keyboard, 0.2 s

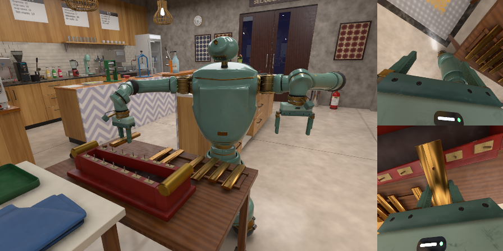R -325 390 960, 0 100 1, -86 0 52, 40. L 426 313 816, 0 100 1, -98 0 20, 110. Base. Camera 555, -1 32 95, 100 3 0

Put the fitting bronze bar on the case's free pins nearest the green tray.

R> a47 s8 q1 x10
